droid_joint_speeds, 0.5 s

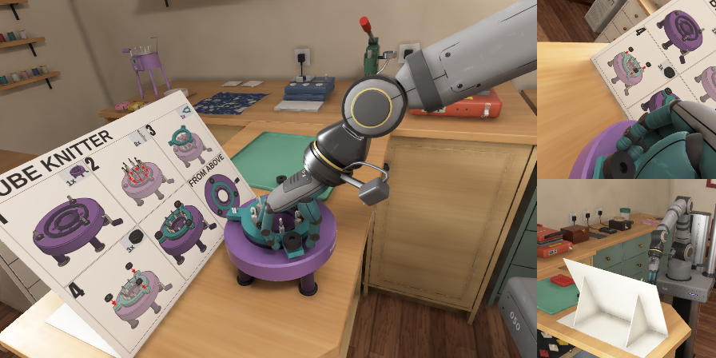R joints 19 4 12 113 13 28 -22, 504 -23 119, -1 0 -100, 100 8 -1, 36, tips 13 15 105, 18 64 105, 3 63 105. Torso joints 539. Base. Camera 439 299 425, 23 -82 -52, -97 -20 -11

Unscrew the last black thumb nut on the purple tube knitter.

[-0.15, -0.01, -0.05, 0.00, -0.61, 0.05, 0.92, 0.55, 0.000, 0.000, 0.000, 0.000, 0.000, 0.000, 0.000, 0.000, 0.000, 0.000, 0.000, 0.000, 0.000]
